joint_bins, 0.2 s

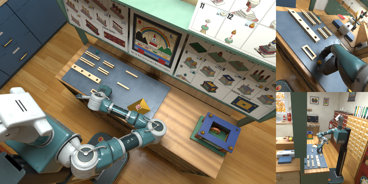R joints 60 29 -87 133 28 -85 78, 364 77 31, -4 10 -99, 91 41 0, 34, tips 15 22 125, 24 71 125, 6 71 125, -10 40 66, -21 39 59. Torso joints 693. Base. Camera 183 -367 1027, 30 26 -92, 57 -82 -5

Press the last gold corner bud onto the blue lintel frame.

128 128 128 128 127 128 128 92 128 128 128 128 128 128 128 128 128 128 128 128 128 128 128 128 128 128 128
